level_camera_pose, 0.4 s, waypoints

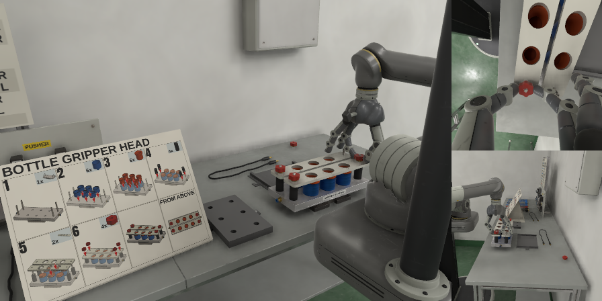R 402 395 970, 0 100 0, -57 -1 82, 25, tips 0 -27 175, 30 94 176, 0 21 178, -30 95 177. Base. Camera 524, -1 36 93, 100 4 0
R600599492500600500443499582025t500500500i500500500m500500500r500500500 B500500500

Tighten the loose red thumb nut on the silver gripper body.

R600598492500600500522500598010t500511496i500501500m500482493
